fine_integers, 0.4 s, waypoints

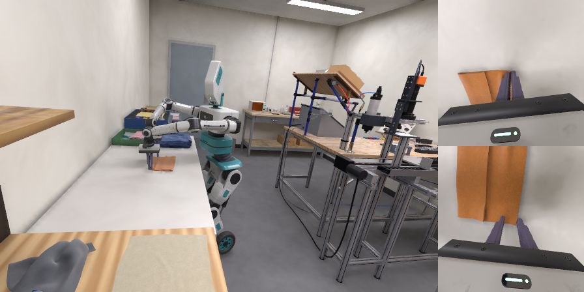R 488 -158 841, -10 9 -99, 91 -39 -13, 36. L 577 55 836, -7 -7 -99, 92 -38 -4, 5. Base. Camera 953 1465 1455, -52 -80 -29, -85 52 9
48775,-15774,84141,-25135,-16556,536,3600,57747,5512,83623,25896,17421,-1583,464,0,0,0

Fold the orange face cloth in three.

48739,-15774,83632,-25132,-16551,543,3600,57773,5586,83213,25895,17430,-1578,643,-19,1,3
